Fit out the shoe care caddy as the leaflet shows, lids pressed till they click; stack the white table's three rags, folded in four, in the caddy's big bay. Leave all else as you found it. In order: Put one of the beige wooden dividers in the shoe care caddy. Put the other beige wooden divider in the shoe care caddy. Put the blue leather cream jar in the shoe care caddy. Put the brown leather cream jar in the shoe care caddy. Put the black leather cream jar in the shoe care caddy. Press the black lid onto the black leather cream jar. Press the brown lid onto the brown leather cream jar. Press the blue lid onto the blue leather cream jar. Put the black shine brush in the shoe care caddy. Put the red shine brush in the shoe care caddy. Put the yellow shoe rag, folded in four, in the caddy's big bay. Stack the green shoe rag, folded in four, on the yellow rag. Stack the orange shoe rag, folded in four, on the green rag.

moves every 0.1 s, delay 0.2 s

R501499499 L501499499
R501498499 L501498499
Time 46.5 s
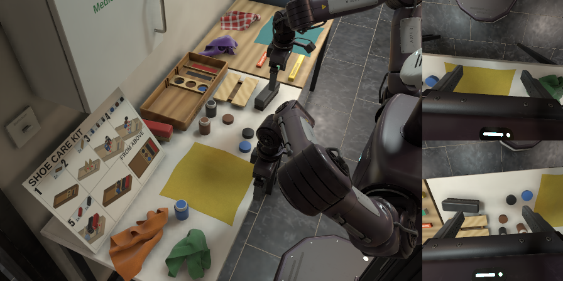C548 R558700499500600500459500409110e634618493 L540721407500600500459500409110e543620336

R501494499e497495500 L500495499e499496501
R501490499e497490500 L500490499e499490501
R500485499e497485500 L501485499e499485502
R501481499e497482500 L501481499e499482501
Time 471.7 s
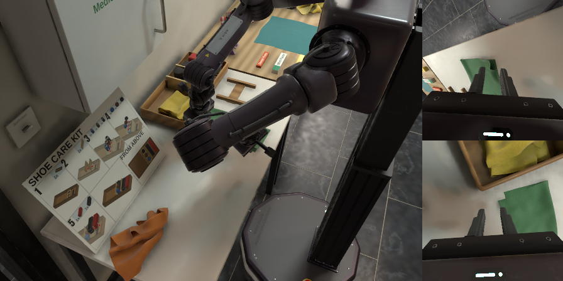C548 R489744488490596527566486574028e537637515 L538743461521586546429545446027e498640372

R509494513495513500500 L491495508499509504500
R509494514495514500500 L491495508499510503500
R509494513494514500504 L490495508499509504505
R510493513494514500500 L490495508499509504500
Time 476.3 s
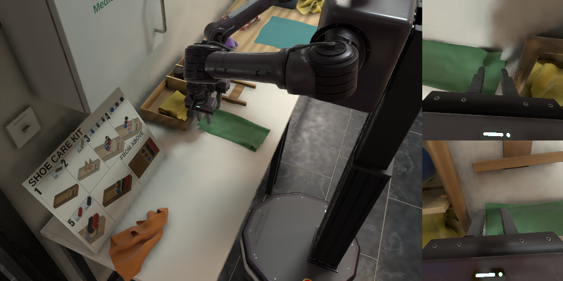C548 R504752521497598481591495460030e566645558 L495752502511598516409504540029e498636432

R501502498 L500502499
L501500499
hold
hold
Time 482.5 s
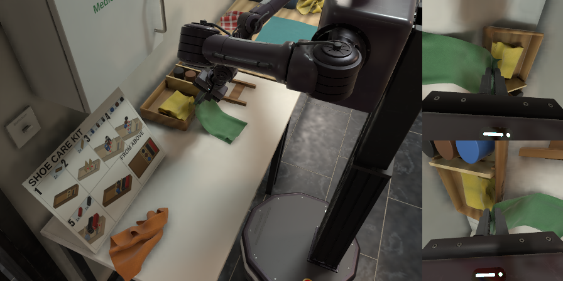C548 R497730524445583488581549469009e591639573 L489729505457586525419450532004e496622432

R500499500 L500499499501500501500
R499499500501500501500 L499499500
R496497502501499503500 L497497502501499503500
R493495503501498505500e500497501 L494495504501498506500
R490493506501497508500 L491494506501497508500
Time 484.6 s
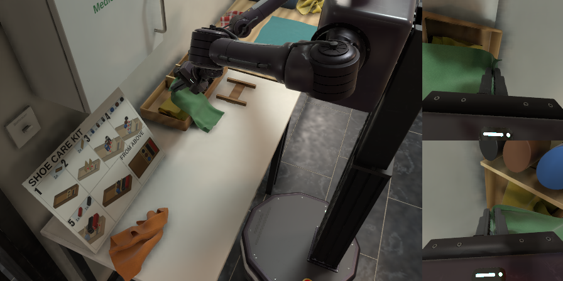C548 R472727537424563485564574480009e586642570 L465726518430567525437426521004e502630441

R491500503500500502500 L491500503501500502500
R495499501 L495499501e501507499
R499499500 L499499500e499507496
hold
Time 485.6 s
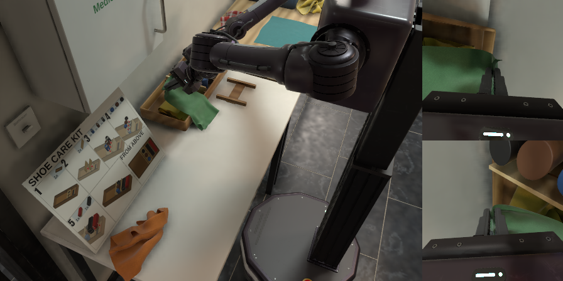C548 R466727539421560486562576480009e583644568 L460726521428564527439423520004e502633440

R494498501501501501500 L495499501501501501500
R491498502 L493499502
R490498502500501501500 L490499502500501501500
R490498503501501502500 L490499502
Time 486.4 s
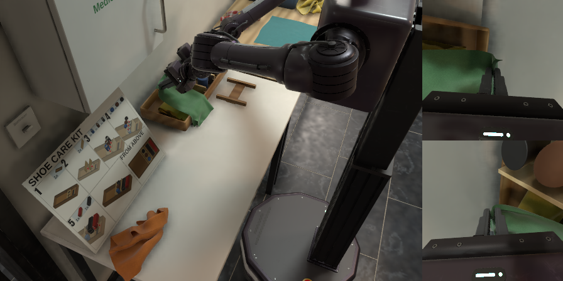C548 R460727542420558488560578480009e578645566 L453726523427563528441422521004e503634441

R494499502501500501500 L495499501
R496498501 L497499500501500501500
L499499499
hold
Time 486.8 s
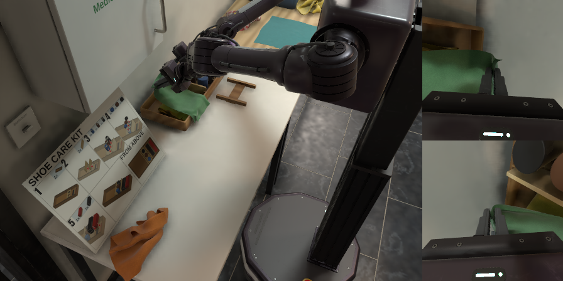C548 R456726543419557489558579480009e576645564 L449727524427562529442421521004e504636441

hold
hold
hold
hold
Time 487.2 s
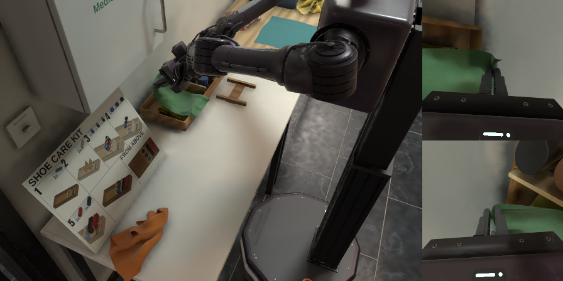C548 R455726544419557489558579480009e575646564 L449727525427561529442421520004e504636441

hold
hold
hold
hold
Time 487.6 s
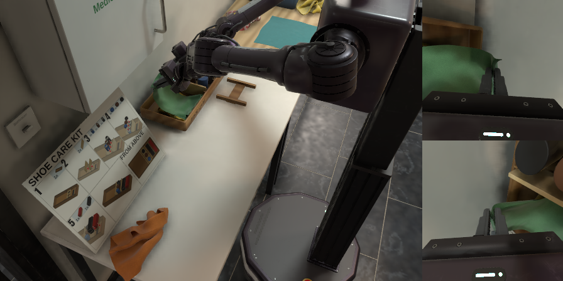C548 R455726544419557489558579480009e575646564 L449727525427561529442421520004e504636441

L501499499500500500500
hold
hold
R501500499 L501499498
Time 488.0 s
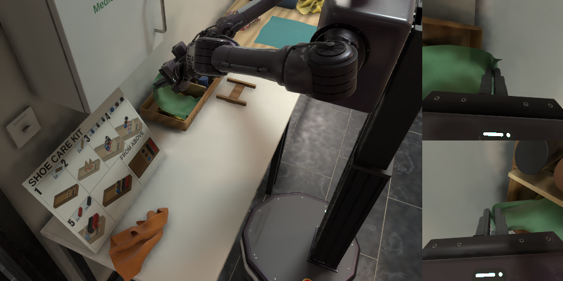C548 R455726543419557489558579480009e575646564 L449727525427561529442421521004e504636442

R502501498 L502500497
R505503497500501500500 L504503496500501500500
R508504496500502500500 L507505495
R511504494500502499500 L511505494500501499500
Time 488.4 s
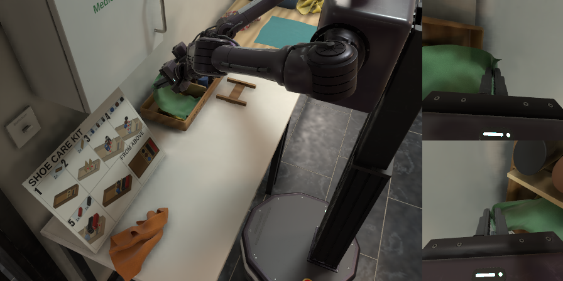C548 R456727543419557489558579480009e575646564 L449727524427562529442421521004e504636441

R514504493499501498500 L513504493499501498500
R516502492499501497500 L515501491499501497500
R517501491499501496500 L516500491499501496500
R517500491498501495500 L516500491498501495500
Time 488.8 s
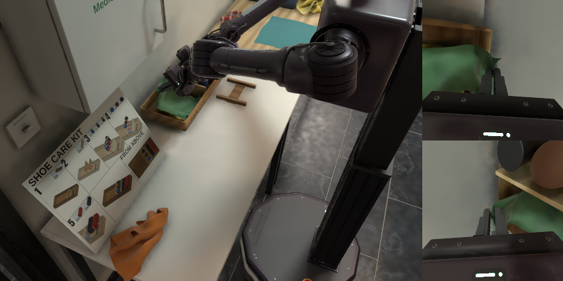C548 R461729541420559490560577478009e578647565 L454730522429564530441423523004e503637440

R517502491498501494500e502494503 L515501491498501495500
R516503491498502493500 L516503491498501494500
R517504491498502492500 L516505491497501492500
R516505491498501492500 L516506491496501492500e499499499
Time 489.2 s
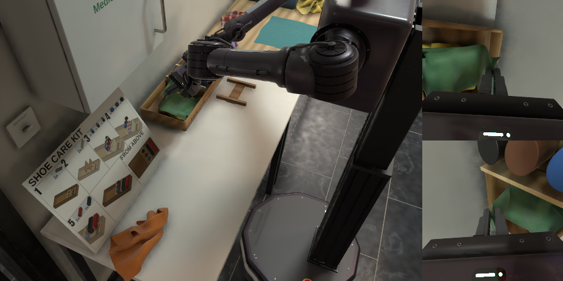C548 R468730538425565490565572475009e581645567 L461730519434570529435428526004e500635436

R516506492497502491500 L515506492496501491500
R516508492497502490500 L515508492496501490500
R515510492497502489500 L515511491496501489500
R514512492496501488500 L514512491495501489500
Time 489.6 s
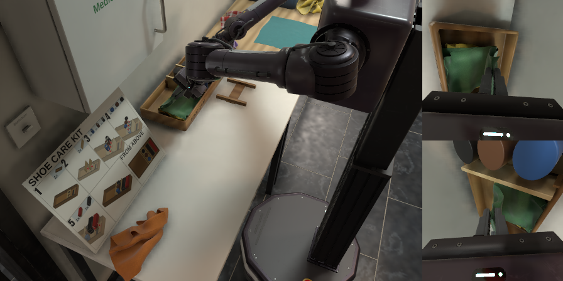C548 R475733534434574489573561470009e582643568 L468733515445579526427439531004e499634434

R513513492496501488500 L512512493495501489500
R512514493496501488500 L512514494495500488500
R511514494495500489500 L511514494496500489500
R508512495496500491500 L508512494496500491500
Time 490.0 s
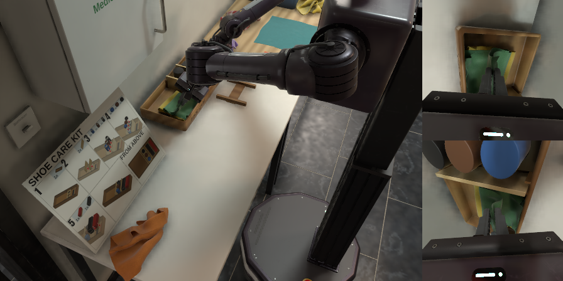C548 R481739531448584486582545465009e580644567 L473739512460589520418455536004e499636434

R506510496497500493500 L506510495497500493500
R504506497498500495500 L504506497498500495500
hold
L501499498
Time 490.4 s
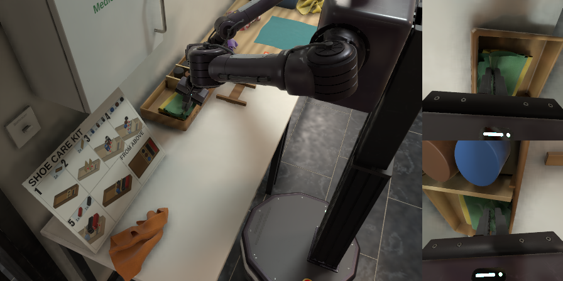C548 R484744530459589481587532463009e576645564 L477745511472595515413468537004e501640436

hold
hold
hold
hold
hold
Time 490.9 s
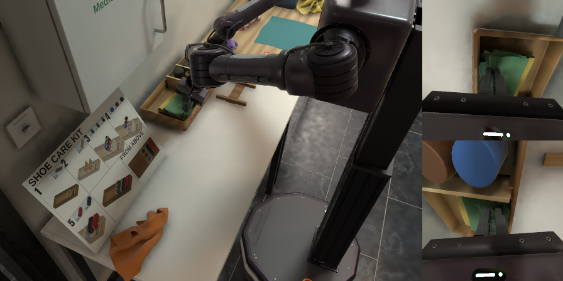C548 R484745529460589480587531463009e575645564 L477745511473595515413469538004e502640436

L500499498
hold
hold
L501499498500500500490
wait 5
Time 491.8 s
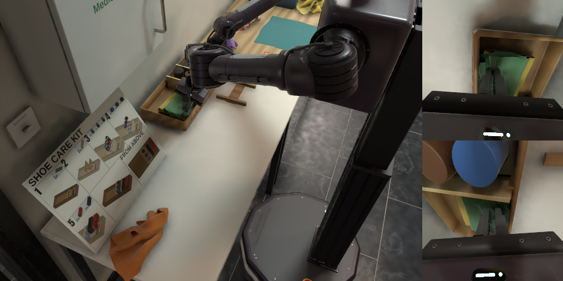C548 R484745529460589480587531463009e575645564 L477745511473595515413469538003e502640436

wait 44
L500499499500500500515
R501499499500500500505 L500499499500500500507
R500499499500500500512 L500499498500500500517
hold
R499498499500500500508 L500498499500500500503
hold
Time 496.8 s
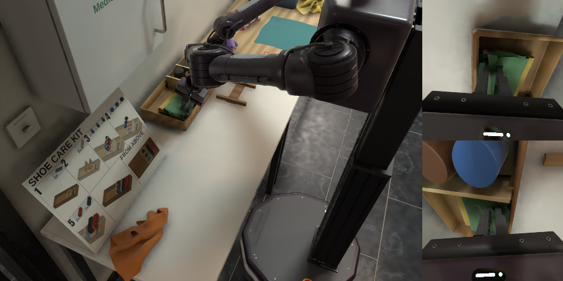C548 R484745530460589480587531462014e575645564 L476745511472595515413469538018e502640436

hold
L500499499
hold
hold
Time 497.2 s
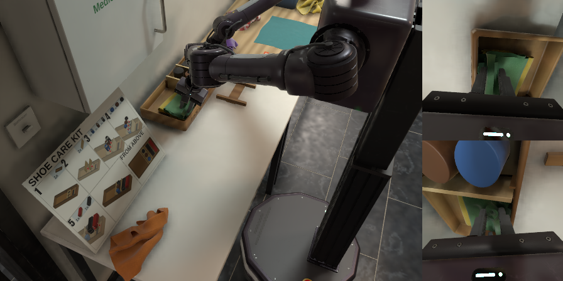C548 R484744530460589480587531462022e575645564 L476745511472595515413469538021e502640436

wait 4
L501498498
R501497499501500501505 L501497498501500500503
R503492499502500502500 L502492498501500502500
R505487498502500504500e505493506 L504487497501500504505e495491497
R507484496501500505500 L507484495502500504500
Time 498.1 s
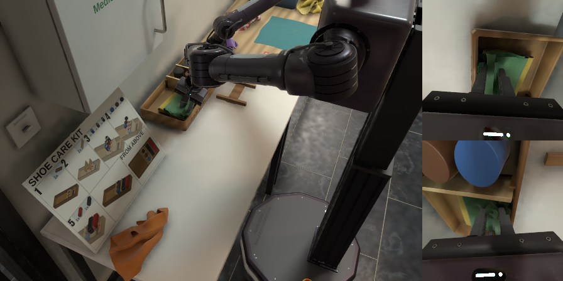C548 R484744530459589480587532463022e575645564 L476744511473595515413469538021e501640436

R509483496502500504500 L509483494502500504507
R511483494502500503500 L511483494502500503500
R513485493501500502500 L512485493501500502500
R515486493 L514486492500500502500
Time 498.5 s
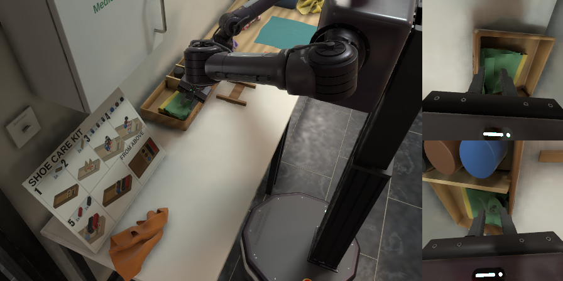C548 R487738529454587483585538464027e580642568 L479738509467593517415463537028e498635432

R516487493500500501505 L516487492
R517489492500500500500 L517489492500500499500
R517491491 L516490491500500499504
R514492492499500498500 L515492492499500499500
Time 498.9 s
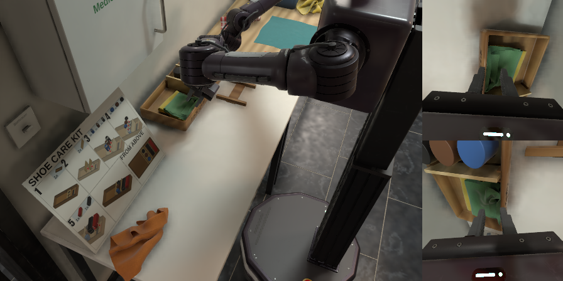C548 R493732526452586484584540464027e586639571 L485732507464592518416460536028e496633429

R512494493499500498505 L512494494499500498500e500497501
R507496496 L508497496e499496500
R504498497 L504498497500500500504
L502499498500500500497
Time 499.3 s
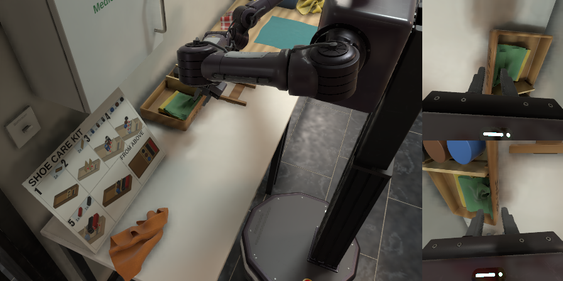C548 R499728523454587483585538463032e590638573 L491729504466593518415462537028e495631427

hold
R500499499500499500503
L500499499500500500507
R500499499500500500500
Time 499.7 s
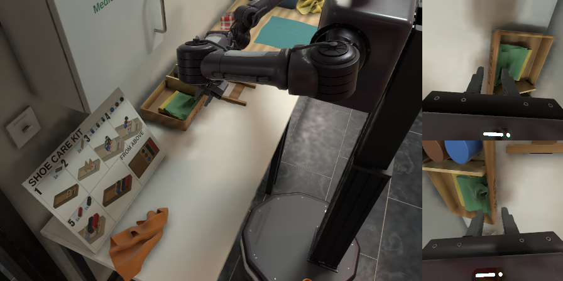C548 R500728523454587483585538463032e590638573 L492728503467593518415462537032e495631427

L501499499
R501499498500500500503
R501499498500500500494
R501500499
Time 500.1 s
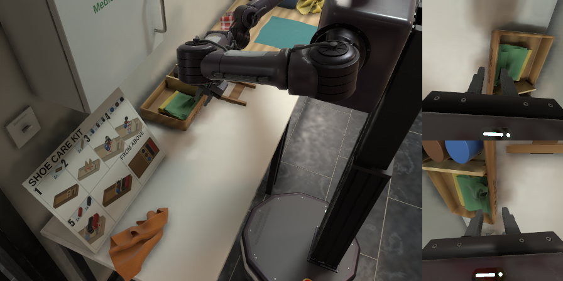C548 R500728523454587483585538464035e590638573 L492728503467593517415463537029e495631427

hold
R501499499500500500504
hold
B500501500
R500499499 B499507500
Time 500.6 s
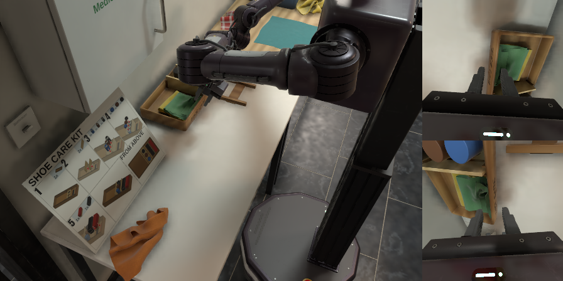C548 R500728523454587483585538464035e590638573 L492728503467593517415463537029e495631427

B498517500
R500499496501500500500 B497530500
B496542500
B495551500
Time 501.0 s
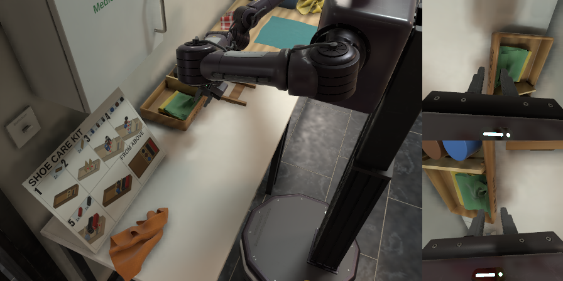C548 R499728521454587482585538463029e589638570 L491728501467593517415463537029e494631424

B494557500
B493560499
B493561499
B494560500
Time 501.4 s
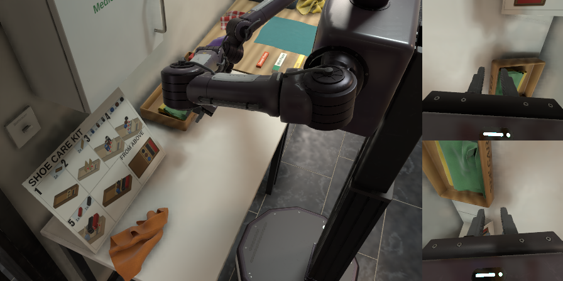C548 R492728498454587483585538464029e582638549 L484728479467593517415462537029e487631402

B494555500
B495549500
B496540500
B497529500
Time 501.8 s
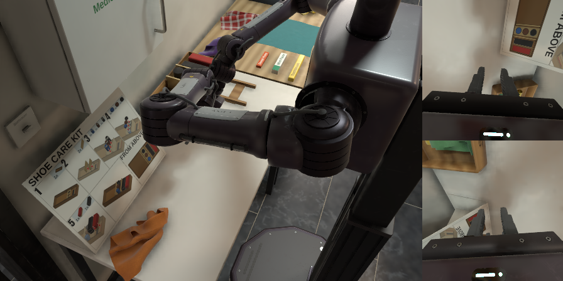C548 R484728473454587483585538464029e575638523 L476728454467593518415462537029e479631378

B498517500
hold
hold
hold
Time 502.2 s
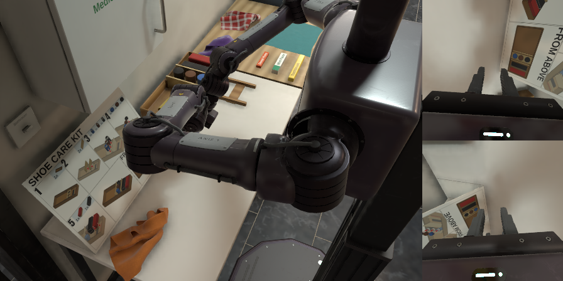C548 R480728459454587483585538464029e570638510 L471728440467593518415462537029e475631365

hold
hold
hold
hold
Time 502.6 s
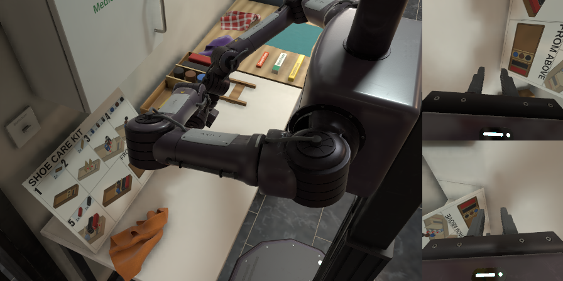C548 R480728461454587483585538463029e571638510 L472728442467593517415463537029e475631365

hold
hold
R501499499 L500499498
R502498498499500500505 L499499495500501500500
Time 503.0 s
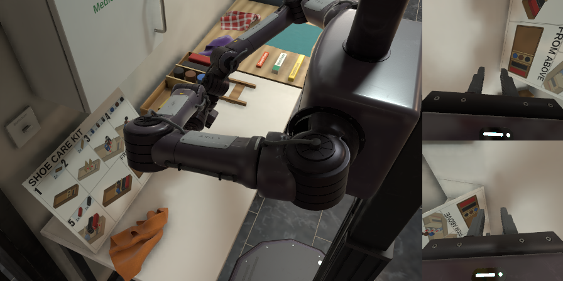C548 R480728460454587483585538464029e570638510 L472728441467593518415462537029e475631365

R504496497496499500500 L497498489499503499500
R506494496494499500500 L495497484498505498500
R509493496492499499500 L493495479498508498500
R511493496490498499500 L491495474497510498503
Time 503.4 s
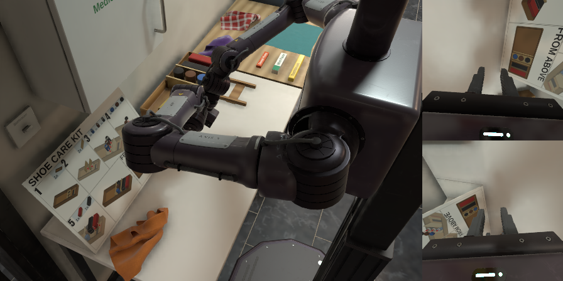C548 R481727460454587480585537463030e572637511 L471728439468593517416463539029e474630362

R511492496489498499500 L490495471497510497500
R511491495489498500504 L490495471497510497500
R511491495489498500500 L489495471496510497500e496488478
R511491496489498499503 L489496472496510497495e497489479
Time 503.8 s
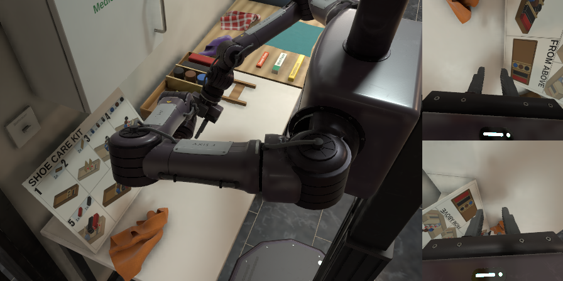C548 R485724459456583467587530460034e578636512 L467726428474595518421468552029e470626351

R511491496488498499500 L489498472497510497500e498490478
R511492494488498499500 L488500473497510497500
R510492492488498499500 L486503474497510497505
R509491491488498500505 L486506474496510497500
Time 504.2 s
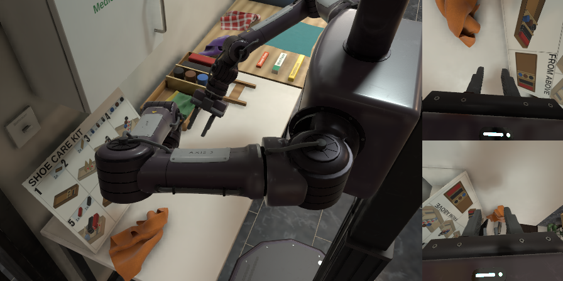C548 R490721457458576451588522458041e583635513 L462725416481597516429475566032e468621340

R510491492488499500500 L485506474496510497500
R511491492487498499503 L484506475497510498500
R510491492487498499500 L485508476497509498500
R510492492488498499500 L487509477497509497500
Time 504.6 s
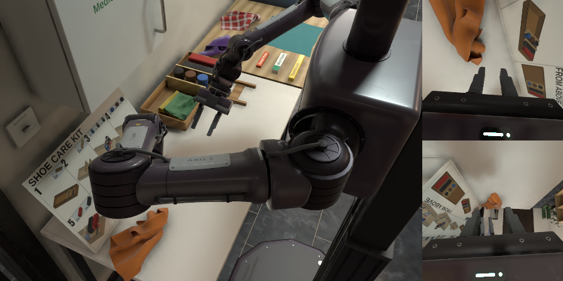C548 R494717454460566437589513457046e588634514 L455727405487598513439482577027e468619333

R509492493489498499500 L490513479497508498503
R508492494491498500500 L492517483498506499500
R507494496493499500500 L496518488499504499500
R506496497494499500500 L499515492499502499500
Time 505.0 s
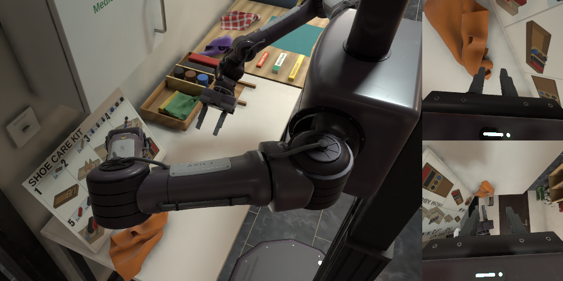C548 R498714451463554424591504458049e590635513 L449732395492599509450488586027e469620329

R505497497 L500509496499501500496
R503498498499500500500 L500504498e501509500
R501499499
L500500498500500500506
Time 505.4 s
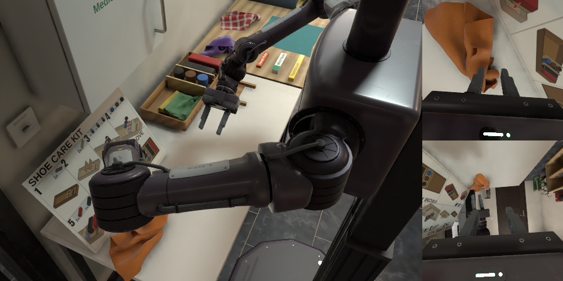C548 R500712449464547420591500459049e591635513 L448738392494600508454490588030e469623330

hold
hold
hold
hold
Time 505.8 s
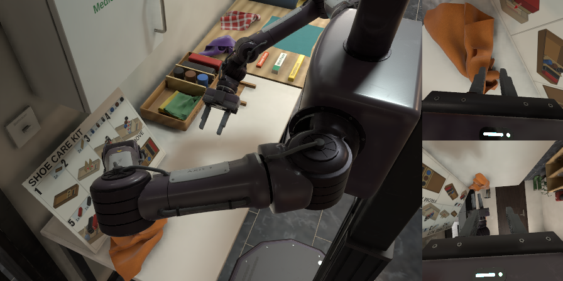C548 R500712449464547419591500459049e591635513 L447739391494600508454490588026e469625329

hold
L501499499
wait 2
L500501500
L500504501
L500507502
L498509502
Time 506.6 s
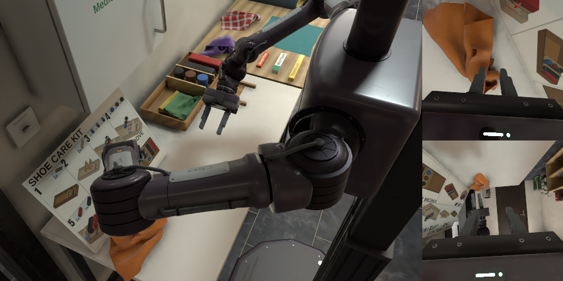C548 R500712449464547419591500459049e591635513 L447740392494600508454490588026e469625329

L497512503
L498513503
L498512503
L499512503
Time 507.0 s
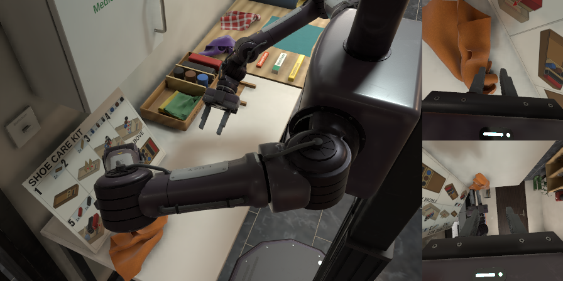C548 R500712449464547420591500459049e591635513 L446745393494600508454491588026e469628332

L499511501
L499509501
L500508500
L500508499
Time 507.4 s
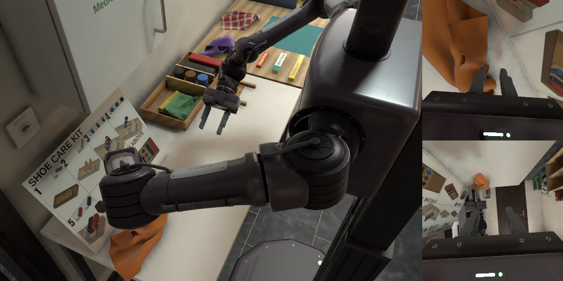C548 R500712449464547419591500459049e591635513 L445750395494600508454491588026e470631335

L501508500
L501507500
L500505499
L500502499
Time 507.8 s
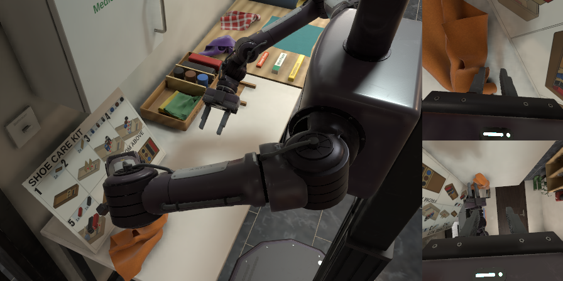C548 R500712449464547419591500459049e591635513 L445754395494600508454490588026e470634337

L500501499
hold
hold
hold
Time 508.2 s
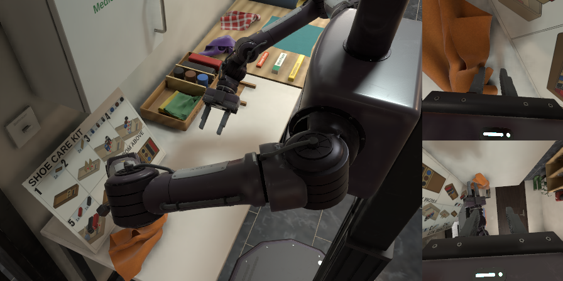C548 R500712449464547419591500459049e591635513 L445755395494600508454490588026e471635338

hold
L501499499501500500495
hold
hold
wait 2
